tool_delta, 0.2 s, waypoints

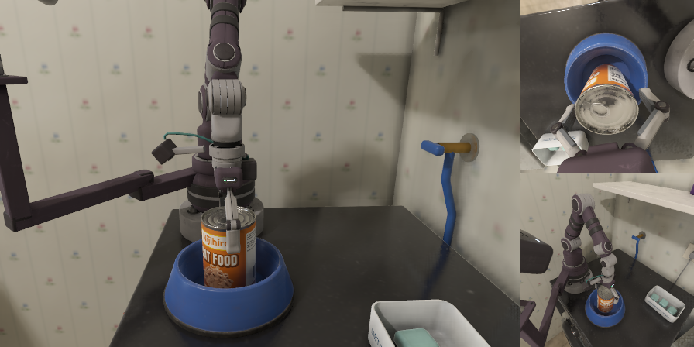R -42 229 446, 0 100 0, -19 0 98, 92. Camera 321, 0 30 95, 100 -1 0

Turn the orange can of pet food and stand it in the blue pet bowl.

R500499460500500501500
